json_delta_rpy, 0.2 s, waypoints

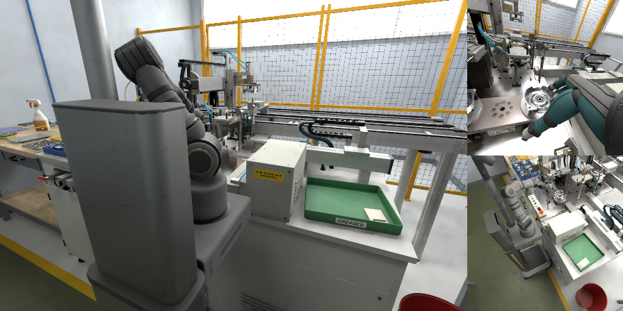R 454 292 261, 36 45 -82, 81 -59 4, 61, tips 12 -11 103, 12 89 104, 5 36 62. Base. Camera -389 -298 470, 85 40 -34, 42 -91 0

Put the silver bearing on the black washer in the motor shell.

{"done": true}
